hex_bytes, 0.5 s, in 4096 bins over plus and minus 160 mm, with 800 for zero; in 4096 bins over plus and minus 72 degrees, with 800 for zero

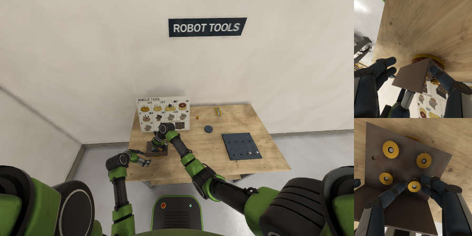R -122 816 356, 0 100 0, 88 0 47, 33, tips 0 -25 145, 12 25 147, -12 25 147. L -208 800 285, 61 77 17, -58 29 76, 69, tips 0 44 145, 12 -42 146, -12 -42 147. Base. Head 0 52. Camera 887, 0 79 62, 100 0 0

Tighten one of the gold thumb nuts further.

7F8804808800800800D148008307FF8007A97FD8007BC7FE800800800800800800734800800800800800800800800800800800800800800
